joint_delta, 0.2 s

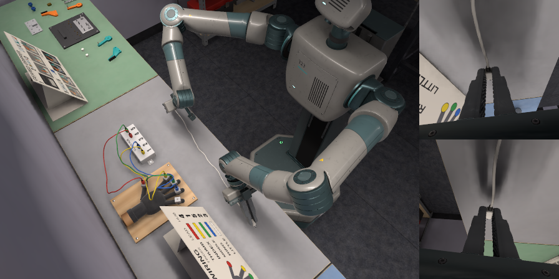R joints 95 54 -121 118 -114 101 -16, 495 -461 849, -3 -61 -79, 100 -9 2, 11. L joints 101 13 -127 105 -94 91 -5, 558 196 852, 8 60 -80, -100 9 -3, 11. Torso joints 684. Camera 867 437 2032, -28 -45 -85, -80 59 -5

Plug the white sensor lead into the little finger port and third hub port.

R567556536520556480493489 L557552548537532479531489
